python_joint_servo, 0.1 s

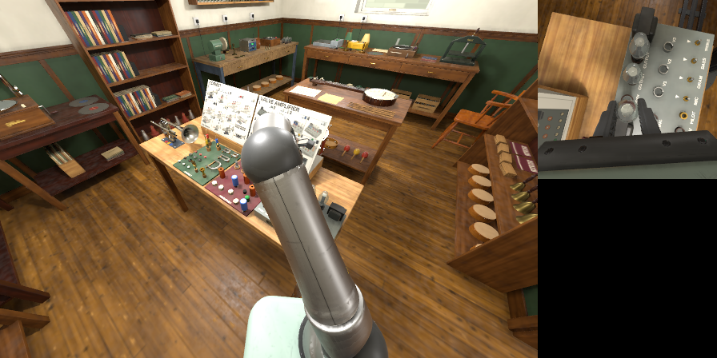R joints -46 39 -43 90 4 69 110, 555 71 191, -10 -39 -91, -97 25 0, 29. Torso joints 505. Head 5 46. Camera 13 156 718, 70 6 -72, 8 -100 0
arm.servo_j([-0.797, 0.689, -0.758, 1.567, 0.070, 1.204, 1.921])
arm.gripper.move(0.029)
torso.move(0.505)
head.move(0.079, 0.799)

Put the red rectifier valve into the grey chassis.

arm.servo_j([-0.772, 0.728, -0.751, 1.582, 0.100, 1.170, 1.946])
arm.gripper.move(0.021)
head.move(0.077, 0.799)
